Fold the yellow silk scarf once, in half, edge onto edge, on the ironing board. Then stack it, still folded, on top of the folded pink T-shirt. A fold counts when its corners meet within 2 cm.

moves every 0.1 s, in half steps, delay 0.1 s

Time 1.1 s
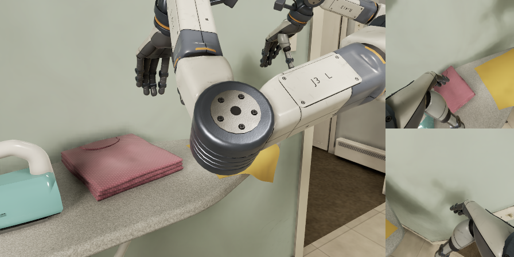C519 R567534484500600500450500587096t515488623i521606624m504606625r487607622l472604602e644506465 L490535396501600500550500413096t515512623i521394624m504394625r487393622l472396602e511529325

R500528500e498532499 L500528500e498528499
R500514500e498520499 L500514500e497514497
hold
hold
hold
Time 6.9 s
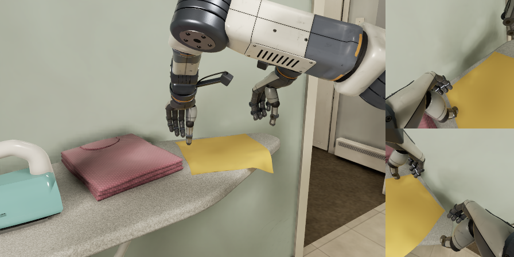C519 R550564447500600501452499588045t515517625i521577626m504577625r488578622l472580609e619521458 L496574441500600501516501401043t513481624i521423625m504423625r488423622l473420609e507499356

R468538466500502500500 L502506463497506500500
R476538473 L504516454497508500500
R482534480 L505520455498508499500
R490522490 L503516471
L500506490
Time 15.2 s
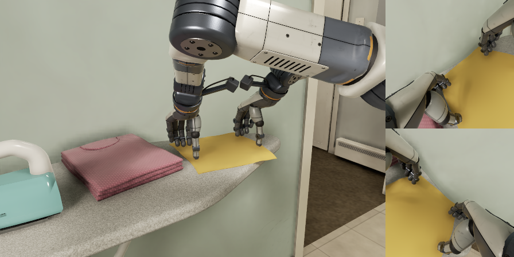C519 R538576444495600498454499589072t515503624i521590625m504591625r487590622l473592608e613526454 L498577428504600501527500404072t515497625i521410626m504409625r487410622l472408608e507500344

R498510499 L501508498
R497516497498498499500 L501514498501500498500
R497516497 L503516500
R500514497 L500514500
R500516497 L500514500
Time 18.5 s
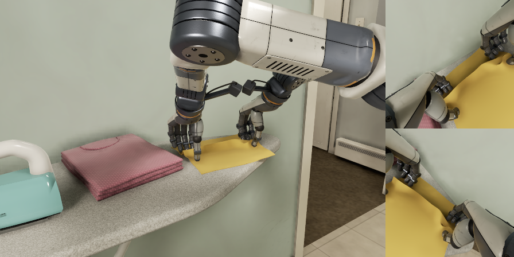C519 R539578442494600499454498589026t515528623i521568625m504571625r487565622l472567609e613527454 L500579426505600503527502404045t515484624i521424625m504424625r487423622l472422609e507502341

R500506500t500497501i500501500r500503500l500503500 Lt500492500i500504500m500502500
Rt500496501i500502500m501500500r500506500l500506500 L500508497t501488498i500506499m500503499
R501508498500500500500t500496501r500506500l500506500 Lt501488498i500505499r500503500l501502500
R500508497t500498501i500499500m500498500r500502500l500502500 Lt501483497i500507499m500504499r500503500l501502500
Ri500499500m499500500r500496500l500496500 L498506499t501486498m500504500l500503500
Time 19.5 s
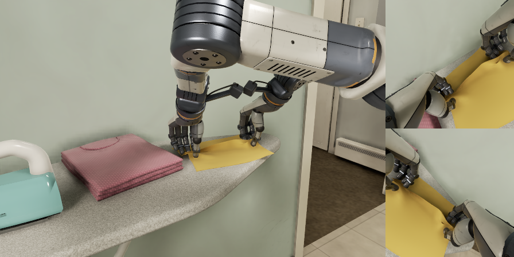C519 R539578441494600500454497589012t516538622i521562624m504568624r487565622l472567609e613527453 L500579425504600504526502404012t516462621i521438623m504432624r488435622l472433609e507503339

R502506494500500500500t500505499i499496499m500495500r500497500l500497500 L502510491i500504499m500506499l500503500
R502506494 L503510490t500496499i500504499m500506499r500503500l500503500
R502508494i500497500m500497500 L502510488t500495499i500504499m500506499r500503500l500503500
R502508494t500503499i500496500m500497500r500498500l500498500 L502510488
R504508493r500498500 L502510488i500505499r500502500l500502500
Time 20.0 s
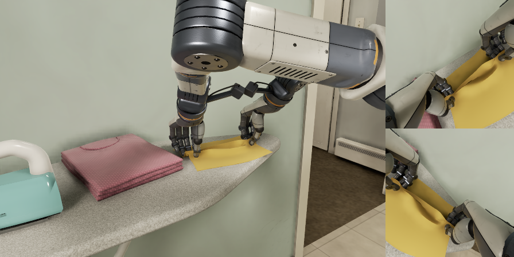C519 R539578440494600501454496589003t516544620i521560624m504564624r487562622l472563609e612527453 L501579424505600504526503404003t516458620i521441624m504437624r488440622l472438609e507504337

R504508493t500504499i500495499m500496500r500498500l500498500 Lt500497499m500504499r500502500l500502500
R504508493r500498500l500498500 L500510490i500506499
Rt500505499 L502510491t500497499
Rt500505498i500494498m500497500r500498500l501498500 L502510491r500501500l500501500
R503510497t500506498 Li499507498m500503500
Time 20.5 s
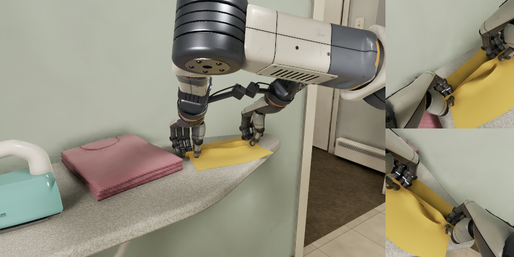C519 R540578439493600501454496589002t516544621i521559624m504562624r487559622l472561609e612527453 L501579423504600504526503404002t516457620i521441624m504439624r488443622l472441609e507504336

Rm500496500 Lt500496499m500504500r500501500
Ll500501500
Rr500499500 Lt501495499i500507498r500501500
Rl500499500 Li500508498m500504499r500501500l500502500
R503504497i499493498 L499506494r500502500
R502496494500498497500 L499498494t501494498m500505499
R501484496501494498500 L500486497500498500500
R500472500504494501500t501507498m500497499r500499499 L500474500503498503500i499509497l501501500
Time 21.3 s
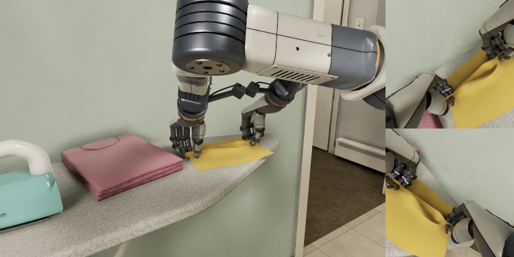C519 R540578439494600501453497588001t516544621i521559624m504560625r487557622l473558609e612527453 L501579422505600503526502404001t516457621i521441625m504441625r488445622l472443609e507505335

R498462506507496504500i500493498l500499500 L497462503508496506500m500505498r500501500
R493456512512496504500r500499500 L494456508512496507500t501492497
R489452520513494506500t501508497i500492498m500496499r500499500 L491452514515494507500i500509497l500501500
R487452525515494507500l500499500 L490452515515494507500
R484454529518494510500r500499500 L489454520518496507500
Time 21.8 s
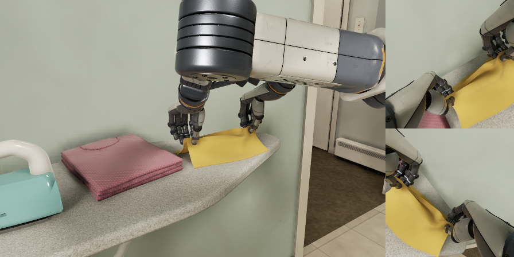C519 R538568441491599508449488585000t516544622i521559625m504560625r487556622l473557609e613520454 L500569424500599512530512405001t516457621i520442625m504441625r488446622l473444609e508506330

R482458532522494511500t500509497i499491497r500498500l500499500 L487458523521496509500r500501500
R479460535522494511500m501496499 L484460529524494512500
R477462541522494511500l500499500 L483462533524494512500
R482472535518494510500m501495498 L486474527518496510500
R490488518t500509496i500490497l500499500 L491488514
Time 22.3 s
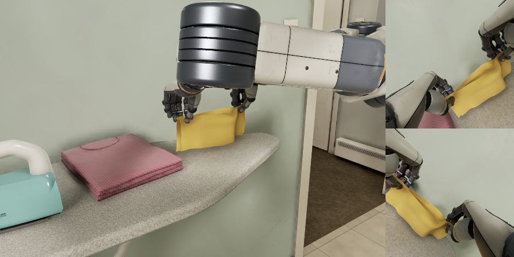C519 R533556451481595527446468578000t516544622i521559625m504559625r487554621l473556609e614514454 L496557432490595531532532411001t516457621i521442625m504441625r488447622l472445609e508508329

hold
R498500499502500501500r500499500
Rt500510496
hold
hold
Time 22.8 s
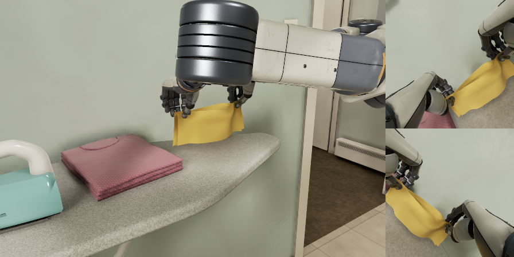C519 R532554453479593530446463575000t517544622i522558625m504559625r487553621l472555609e614513455 L495555434487593534532536413001t516457621i521442625m504441625r488447622l472445609e508508329

hold
hold
hold
hold
hold
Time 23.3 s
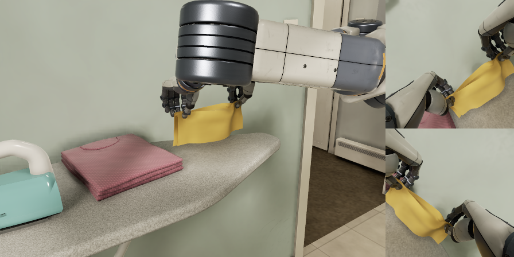C519 R532554453479593530446463575000t517544622i522558626m504559625r487553621l472555609e614513455 L495555434487593534532536413001t516457621i521442625m504441625r488447622l472445609e508508329

hold
hold
hold
hold
hold
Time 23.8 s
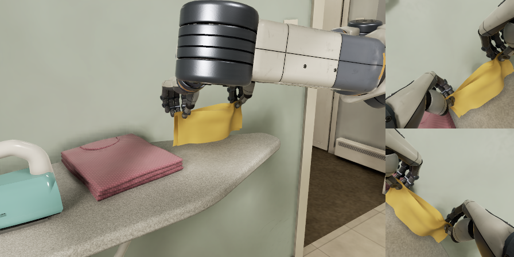C519 R532554453479593530446463575000t517544622i522558626m504559625r487553621l472555609e614513455 L495555434488593534532536413001t516457621i521442625m504441625r488447622l472445609e508508329

hold
hold
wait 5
R488506521500498500500 L489506520502496501500
R476512542500496500500 L480512538
R479518542502496501500 L484516536503496500500
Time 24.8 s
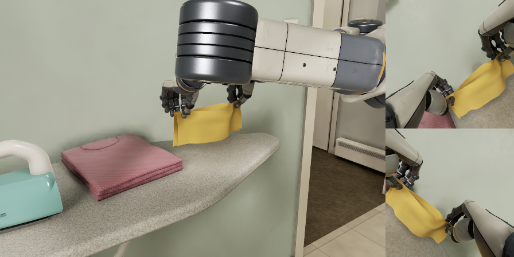C519 R531555455478593530445463575000t517544622i522558626m504559625r487553621l472555609e615514455 L494556435487593534533537413001t516457621i521442625m504441625r488447622l472445609e508506331

R487520523502496501500 L492516519504496501500
R497520503503496503500e506520505 L502520501506498502500
R506522489506498505500 L506524489507498504500
R511524480508500506500 L511524480507500504500
R513524475508500506500 L516524474507500504500
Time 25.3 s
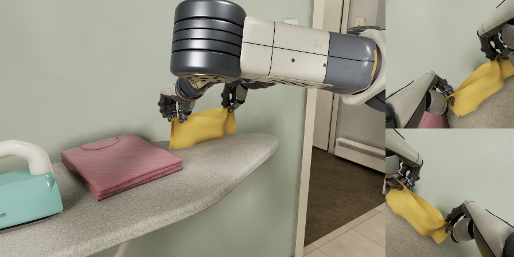C519 R528560460476592532444460572000t517544622i522558626m504559625r487553621l472555609e615518455 L492561439484591537535541416001t516457621i521442625m504441625r488447622l472445609e506508335

R517524470507500504500 L517526470507500504500
R518524468507500504500 L517524467506500505500
R519524467509500505500 L517524467508500506500e514534460
R519524467512500507500 L517526467512500507500
R518524468514500509500 L518524468514500509500
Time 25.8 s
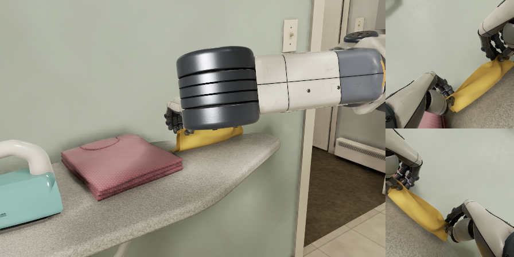C519 R532566452471588539446452569000t517544622i522558626m504559625r487553621l472555609e614521455 L496567431480588544533548419001t516457621i521442625m504441625r488447622l472445609e509519325

R518524471514500509500e475488483 L518526468514500509500e528554456
R518524471511500506500e471476479 L517524470512502507500e531554458
R517522473509500505500e472484477 L517522473509502505500e533550463
R517522473507500504500e474494479 L516524471506500502500
R513518477506502502500e477498481 L515520476506500502500
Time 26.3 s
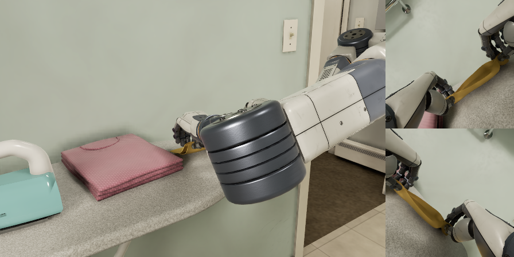C519 R537573444465580548450441563000t517544622i522558626m504559625r487553621l472555609e608520450 L501573423475580554530559425001t516457621i521442625m504441625r488447622l472445609e516532314

R509512486e486502489 L510514485
R504504495501500498500e497502497
Re500498500
hold
hold
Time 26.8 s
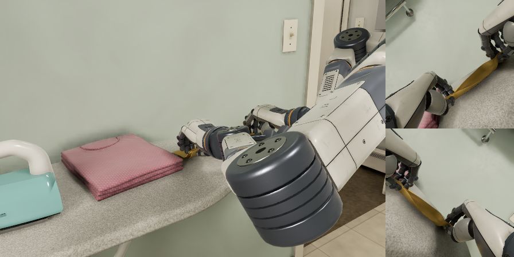C519 R539575441465579551451438561000t517544622i522558626m504559625r487553621l472555609e605520448 L503576420474579556529562427001t516457621i521442625m504441625r488447622l472445609e521538309

R495498503 L498498506
R492496506t500504498i499494497m500497498r500503500l500502500 L496494507t501497499i500505498m500502499r500497500l500497500
R498496499t499487502i499508500m500509500r500511500l498512501 L502496501t500513502i500492500m500491500r500486500l499487501
R507498488t498487502i499505500m500504500l500508500 L510498488t499513503i500494500m500494500r500493499l500491500
R516500471t499474502i500518500m500516500r500520500l499516500 L518500471t499524503i500482501m500484501r500485500l499483500
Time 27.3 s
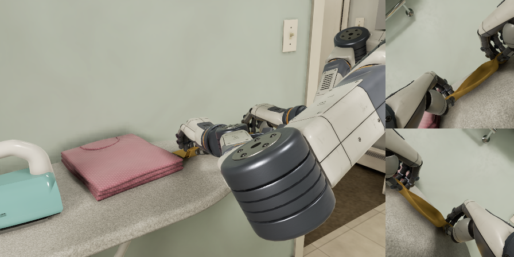C519 R538574441465579551450438561002t516542622i521558625m504560625r487556621l472559609e605519448 L503575421474579556529562427003t516459622i521441625m504440625r488443622l472441610e520537310

R522500461t499490501i500505500m500504500r500507500l501506499e491516492 L523500462t499510501i500494500m500496500r500493500l501493499
R519498467496500499500t500487500i500511500m500511500r500510500l500512500e498518499 L519498467496500499500t500512500i500490500m500490500r500490500l501489500
R515494479489500494500t500497500i500503500m500503500r500503500l501505500e506510508 L511496478491500495500t500503500i500499500m500498500l501496500
R509484492485500490500t500493500i500507500m500507500r500508500l501509500e517502517 L503484490485500490500t500507500i500493500m500493500r500491500l500492500e491468498
R504474498479500488500i500504500e525500523 L497472497479500488500i500496500e485476506
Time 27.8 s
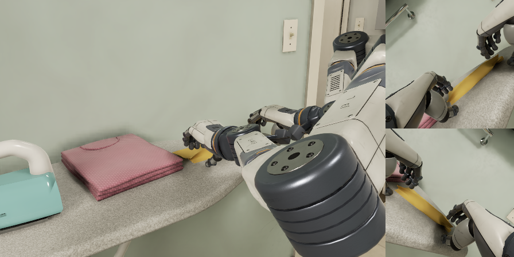C519 R543574433466581548449442563039t515520624i521574625m504574625r487574622l472575609e604522447 L507574413475581553530559425039t515480624i521426625m504426625r487428622l473424610e526536303

R504466501477500487500t500495500i500505500m500505500r500505500l500505500e531500525 L497462500479500488500t500505500i500495500m500495500r500494500l500495500e484480510
R506454505476500485500e531490525 L496454499476500485500e480480515
R506446508476500485500e528464520 L495448496476500485500m500499500e478480521
R503460505484500492500e517462511 L498460499483502489500e482486516
Le492498509
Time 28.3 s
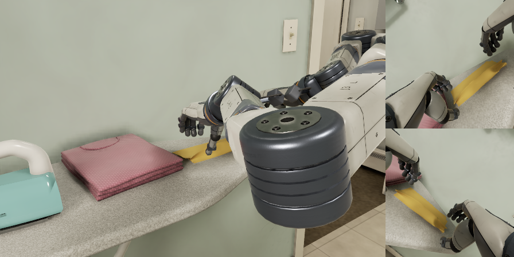C519 R545564433477593529443463573050t515514624i521579625m504580625r487580622l472582609e612519453 L506564411485592535536538415050t515486624i521421626m504421626r487420622l472418610e522530306

L500498500498500499500
R500500500
R500500503t500502500i500498500m500498500r500498500l500498500
R492502532498494499500t500506500m500499500 L505502509493498496500
R483504569498486496500t500504500i500498500m500498500r500498500 L514506521485496493500
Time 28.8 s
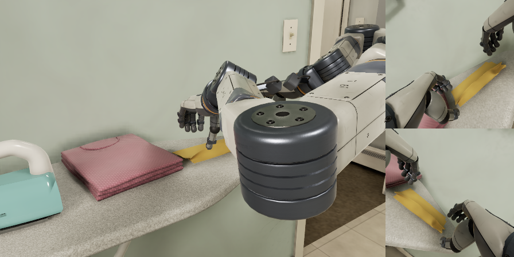C519 R545562433478594527443465574050t515514624i521579625m504580625r487580622l472582609e613516454 L506562411487594532536535413050t515486624i521421626m504421626r487420622l472418610e521530307

R478504588495482496500t500504500i500498500r500497500l500498500 L516508528479496491500
R477506579497480497500t500501500i500498500m500498500 L515508525478496492500
R477508566497480497500t500503500m500499500l500497500 L515508523479496491500
R477514554498482499500t501500500i500498500m500498500r500499500l500498500 L516510521479496491500
R476524542498484499500t500504499i500497500m500499500 L516512518481496492500
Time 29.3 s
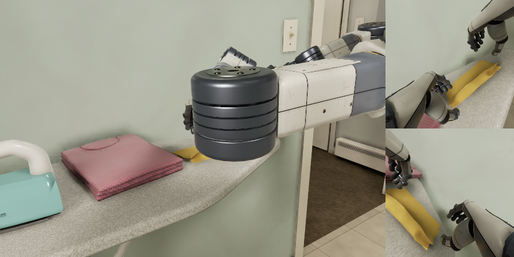C519 R539563452477595521431469565042t515520624i521576625m504577625r487576622l472578609e626516461 L510565416494599515541516410050t515486624i521421626m504421626r487420622l472418610e511521321

R477534535498484499500t500499500i500499500m500498500 L516512515481496492500e484454551
R477544525498486499500 L514514514484496492500e490444551
R478548518500486500500 L514512514485496493500e492452548
R485534509500490500500 L511512509487496494500
R495512503
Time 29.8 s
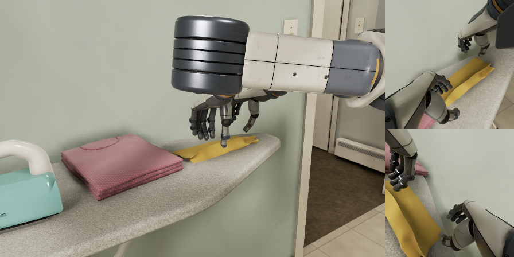C519 R533572460476596516422471556040t515520624i521574625m504575625r487575622l472577609e627521461 L514568420501600499544499410050t515486624i521421626m504421626r487420622l473418610e506510335

hold
R501500498
hold
R500502497 L500508500
R501502493 L501520498
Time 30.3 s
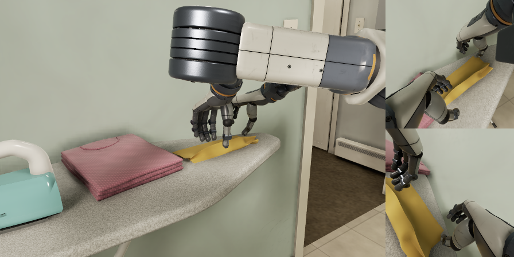C519 R532575461476596516421471554040t515520624i521575625m504575625r487575622l472577609e627522461 L515569421502600495546494411050t515486624i521421626m504421626r487420622l473418610e506508337

L503524497e500498500
R503502497 L503522497e500496500
L504518495e500500500
R501502498 L504518493e500504497
L505516491e499506492
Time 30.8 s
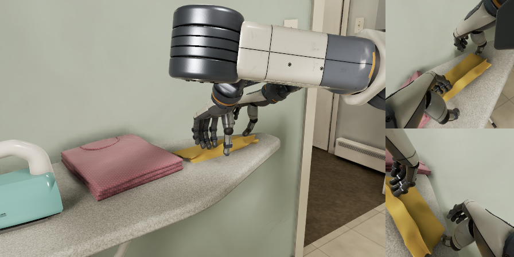C519 R533575460476596516421471554040t515520624i521575625m504575625r487575622l472577609e627522461 L516574420502600495546494411050t515486624i521421626m504421626r487420622l473418610e506508337

R498502499 L505512491e501504496
L504508493e501500496
R500502500
hold
L500502500
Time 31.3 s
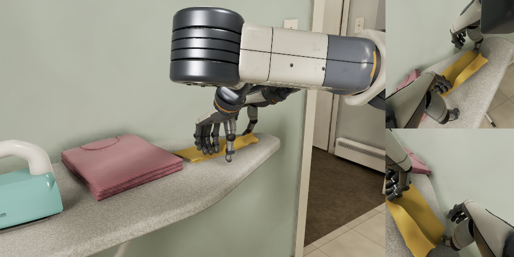C519 R533576459476596516421471554040t515520624i521575625m504575625r487575622l472577609e627523461 L517577418502600495545495411050t515486624i521421626m504421626r487420622l473418610e506509336

hold
hold
L500502500
Rt500499500
R500502500 L500504500
hold
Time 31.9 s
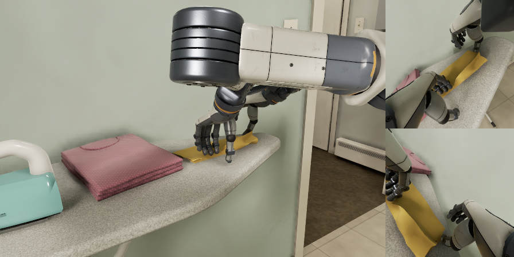C519 R533576459476596516421471554040t515520624i521575625m504575625r487575622l472577609e627523461 L517577418502600495545494411050t515486624i521421626m504421626r487420622l473418610e506509336

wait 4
R499502502
Rt500498500 L500502500
L500504500
R499502502
R496502505
R495502509t500499501 L500504500
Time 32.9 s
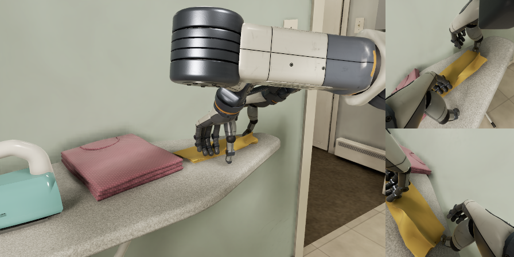C519 R532576460476596515421471554041t515519624i521575625m504575625r487575622l472577609e627523461 L517578418502600495545495411050t515486624i521421625m504421625r487420622l473418610e506509336

R494502511
R493502512
R491502514
R491500514t499502500
R494500511
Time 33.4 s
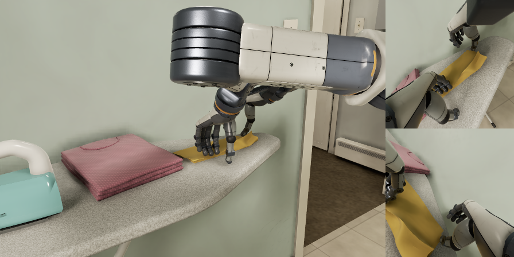C519 R531576462476596515421472554043t516517625i521575625m504575625r487575622l472577609e626522461 L517578418502600496546495411050t515486624i521421625m504421625r487420622l473418610e506509336

R495500509t498502499 Lm501500500
Rt499502499
hold
Rt501500500
hold
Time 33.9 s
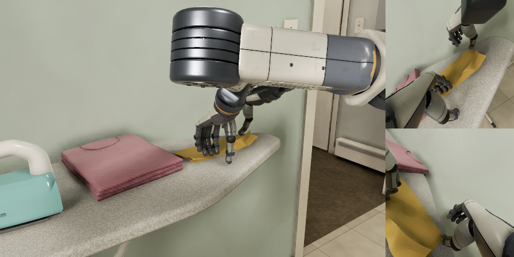C519 R530576464476596515421471554040t514520624i521575625m504575625r487575622l472577609e626522461 L517578418502600496546495411049t515486624i521422625m505421625r487420622l473418610e506509336

hold
R501472498494504498500 L498490499
R501448496489510494500t500501500i500499500r500499500 L496476499t500498500i500501500m499500500r500505500l500504500
R502450491488512490500t499500500m500499500 L493470499501502498500t501494500i500503500m499501500r500507500l500507500
R506472487487514487500t500501500m500501500r500499500l500499500 L487474500504502498500t500496500i500504500m499504500r500503500l500502499
R507488475484516487500t500505500i500498500m500499500r500499500 L473478501506504499500t500495500m500502500r500503500l500504499
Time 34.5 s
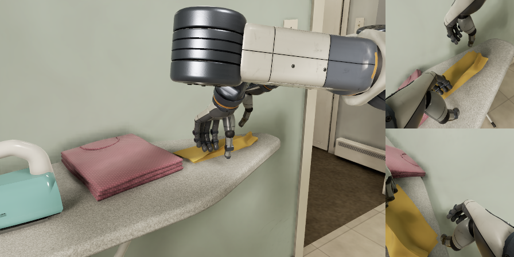C519 R531568463481598511423478560039t515520624i521574625m504575625r487575622l472577609e624517460 L516574418503600496545495411047t515484624i521422626m504421625r487424622l472422610e506509335

R510498459484518487500t501500500i501500500m500501500r500498500l500498500 L461482504507508498500i500504500m500504500l500502500
R516502443484518485500t500505499i500497500m500498500 L447486505508508496500t500497500i500502500m500501500r500504500l500505500
R516502436486516486500t500499500i500499500r500499500 L441490506507508498500t501491498i500506499m500503499r500501500l500501500
R511502458492510491500 L461494504506504499500t500498500i500502500m500501500
Lt500493499i500505499m500503500
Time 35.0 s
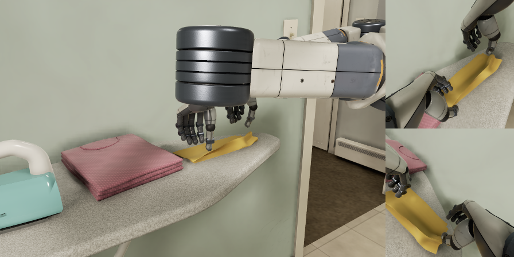C519 R534567452493600500431495572035t515523624i521572625m504574625r487573622l472575609e618513457 L506570419505600501540499408038t515479624i521427625m504425625r487428622l472426609e507513329

Lt499504501i500498500m500501500l500499500
Rt500499500 Lm500501500
R500502500t500501500 Lt500505501
R503510497500498500500t500500501m500499500
R505520497499496502500t500501500m500501500r500499500l500499500
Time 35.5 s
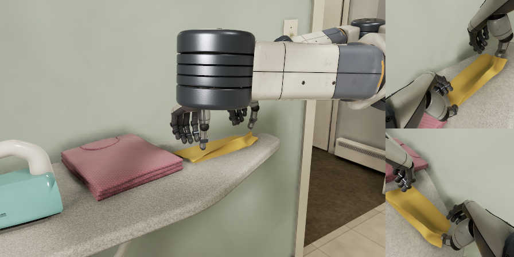C519 R535567448495600498433499574036t515522624i521572625m504573625r487573622l472575609e617513456 L503569419505600503539501408035t515478624i521428625m504428625r487427622l472425609e508513328

R505524497499494502500t500505499i500497500m500499500
R505524497500494500500t500502499i499500500m500501500r500498500l500498500
R507524495501494498500t500505499i500498500m500499500r500499500
R507522495500494500500t500498500i500501500m500498500
R504512498i501500500
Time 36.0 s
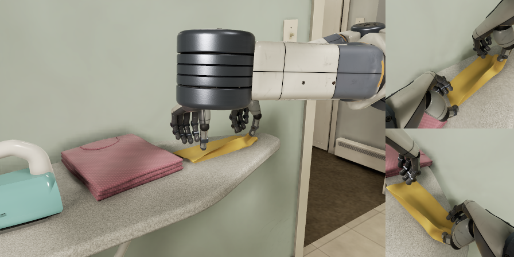C519 R536573447495600497429499571031t515525624i521571625m504573625r487571622l472573609e619516457 L503569419505600503539501408036t515479625i521428625m504428625r487427622l472425609e508513329

R503504500t500497501
hold
hold
Ri499500500
Rt500506500i499495500m500496500r500495500l500495500
hold
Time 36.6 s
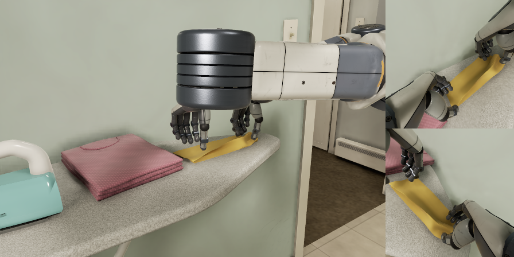C519 R537575447495600497428499570032t515523625i521571625m504571625r487571622l472573609e620517458 L503569419505600503539501408036t515479625i521428625m504428625r487427622l472425609e508513329

Rt500506500i500495500m500496500r500495500l501495500
Rt500505500i500495500m500496500r500495500l501494500
Rt500504500i500495500m500496500r500495500l500494500
Rt500505500i500495500m500496500r500495500l500495500
Rt500505500i500495500m500496500r500495500l500494500
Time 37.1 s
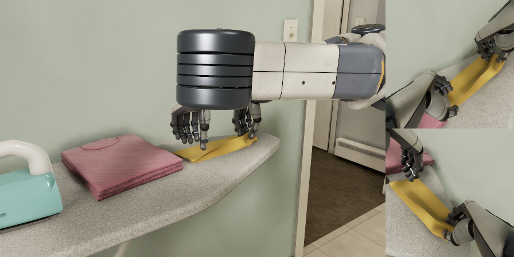C519 R537574447495600497428499570016t515532625i521562625m504564625r487562622l472563609e620517458 L503569419505600503539501408036t515479625i521428625m504428625r487427622l472425609e508513329

Rt500505500i500495500m500496500r500495500l500494500
Rt500505500i500494500m500496500r500495500l500494500
Rt500505500i500494500m500496500r500495500l500494500
Rt500505500i500494500m500496500r500495500l500494500
Rt500505500i500494499m500495500r500495500l500494500
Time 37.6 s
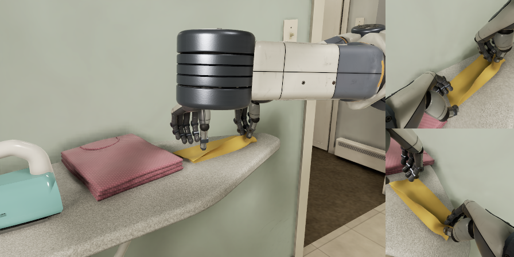C519 R537574447495600497428499570002t515539625i521554626m504558625r487555622l472554610e620517458 L503569419505600503539501408036t515479625i521428625m504428625r487427622l472425609e508513329

Rt500507499i500493498m500495500r500495500
Rt500508499i500493498m500495500r500494500
Rt500503499i500496499m500494500
Rm500494499
Rm500493499
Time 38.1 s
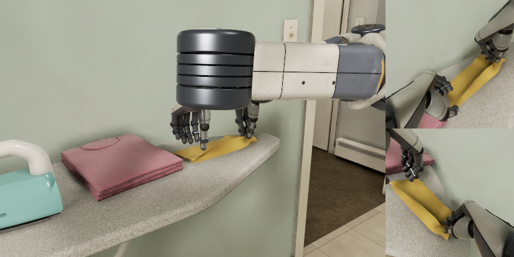C519 R537574447495600497428499570000t515539626i522554627m504553626r487547622l472549610e620517458 L503569419505600503539501408036t515479625i521428625m504428625r487427622l472425609e508513329

Rt500511497i499494498m500498498
Rt501516496i499492497m500498498
Rt501519494i499490496m500498497
hold
hold
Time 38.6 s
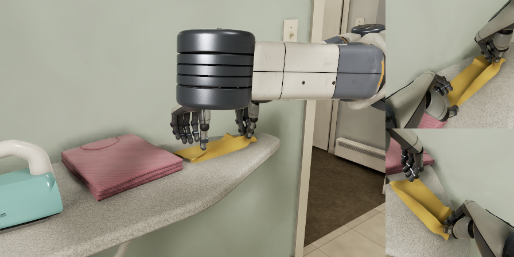C519 R537574447495600497428499570000t515540626i522554626m504553626r487547622l472549610e620517458 L503569419505600503539501408036t515479625i521428625m504428625r487427622l472425609e508513329

hold
hold
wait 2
L499510502
L497520503500498500500t500499499i500499500
L496524505t500499500i500501500m500501500l500501500
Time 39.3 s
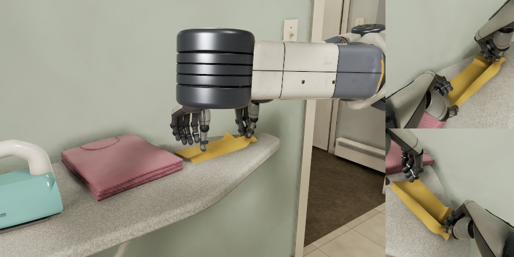C519 R537574447495600497428499570000t514540625i522553626m504553626r487547622l472549610e620517458 L503571420505600503539500408036t515479625i521428625m504428625r487427622l472425609e508513329

L498524506500498500500t500499500i500499500m500499500r500501500
L498524506500496500500t500495499i500502500m500501500
L497522503t499500500i500499500m500499500
L499514502500498500500t500496499i500501500m500501500
Lt500502500
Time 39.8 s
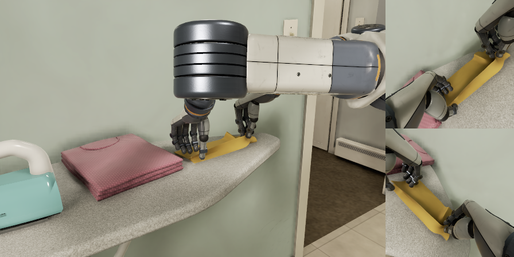C519 R537574447495600497428499570000t514540625i522553626m504553626r487547622l472549610e620517458 L502577421505600503542500409033t515476624i521428625m504428625r487428622l472426609e507512332

hold
hold
hold
Lt500497500i500504500m500504500r500505500l500505500
hold
Lm500504500r500505500l500505500
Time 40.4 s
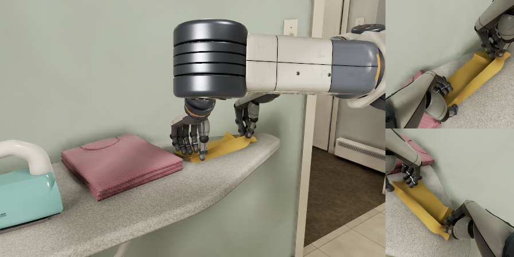C519 R537574447495600497428499570000t514540625i522553626m504553626r487547622l472549610e620517458 L502577421505600503542500409030t515476624i521430625m504430625r487431622l472429609e507512332

Lt500498500i500504500m500504500r500505500l500505500
Lt500498500m500504500r500505500l500505500
Li500504500m500504500r500505500l500505500
Lt500497500i500504500m500505500r500505500l500505500
Li500504500m500504500r500505500l500505500
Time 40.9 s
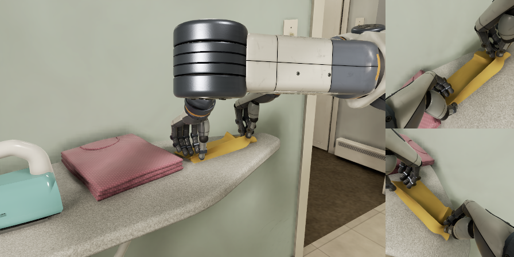C519 R537574447495600497428499570000t514540625i522553626m504553626r487547622l472549610e620517458 L502577421505600503542500409021t515473624i521436625m504437625r487438622l472436609e507512332

Lt500497500i500504500m500505500r500505500l501505500
Lt500497500i500504500m500505500r500505500l501505500
Lt500497500i500504500m500505500r500505500l500505500
Lt500497500i500504500m500505500r500506500l500505500
Lt500497500i500504500m500505500r500506500l500505500
